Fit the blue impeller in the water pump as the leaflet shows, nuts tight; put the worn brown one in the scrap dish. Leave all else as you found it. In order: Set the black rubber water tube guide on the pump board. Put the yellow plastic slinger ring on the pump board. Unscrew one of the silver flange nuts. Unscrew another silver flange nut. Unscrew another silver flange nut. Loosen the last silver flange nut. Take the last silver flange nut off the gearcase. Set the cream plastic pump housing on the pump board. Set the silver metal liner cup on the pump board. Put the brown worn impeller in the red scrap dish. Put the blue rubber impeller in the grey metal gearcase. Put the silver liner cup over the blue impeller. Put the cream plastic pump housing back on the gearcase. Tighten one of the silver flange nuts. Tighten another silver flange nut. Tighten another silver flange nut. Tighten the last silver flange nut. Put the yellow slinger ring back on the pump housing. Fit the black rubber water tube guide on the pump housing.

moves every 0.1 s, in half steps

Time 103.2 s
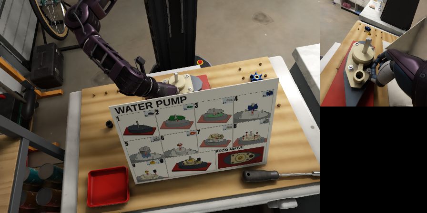C562 R490666346500595530598505482000t514533589i517542591m505537557r492535550l482534546e426615387

R478500480t501503499i500497499
R455498487t501504498i500496498m500500499r500500499l500501499
R446498508t501504498m500500498r500500498l500501498
R462498525t501505498i500496498
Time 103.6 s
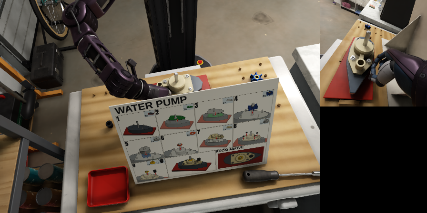C562 R481666345500596530598505482000t514533589i517542591m505537555r492535549l482535544e424615388

R486498531m500500498r500501498l500501498
R512498523i500495498m500500498
R521500509t501502499i500498499
R528500500t501502499m500500501r500500501l501499501e513498487
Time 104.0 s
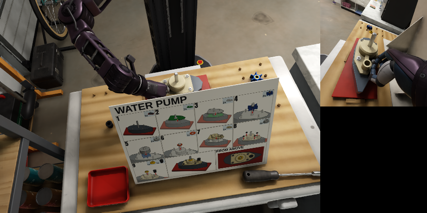C562 R482666348501596529598505481000t514532590i517540591m505537553r492536548l481535543e421614391

R532500500i500501499m500500502r500499502l501499502
R536502499t501503499m500500503l501499502
R538504501i500502500r500499502
R532506500l500500501
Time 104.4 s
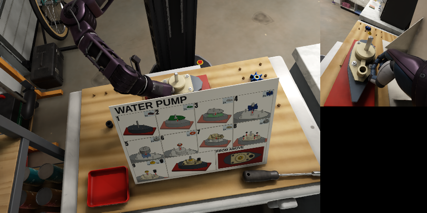C562 R486665347501596529598505481000t514530589i517539589m505537556r492535550l482534545e423614388

R532506498m500500501
R517504491t501504500
R487502483
R455498489
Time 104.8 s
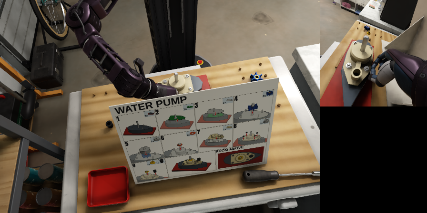C562 R487666344500595530598505482000t514533590i517542591m505537557r492535551l482534546e426615386

R442500508
R458498525
R488498531
R512498523
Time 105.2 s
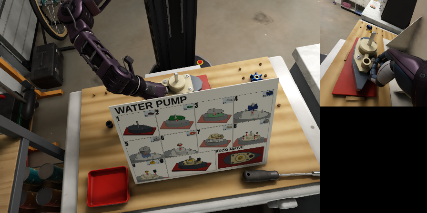C562 R481666348500596529598505482000t514533590i517542591m505537557r492535551l482534546e421613391

R523500508
R528500498
R532500498
R536502499i500502500
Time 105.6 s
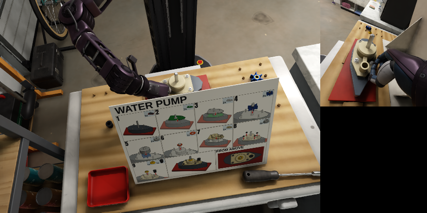C562 R484665347501596529598505481000t514531590i517540590m505537557r492535551l482534546e422614390

R538504501
R532506500
R532506500
R514504493i500502501
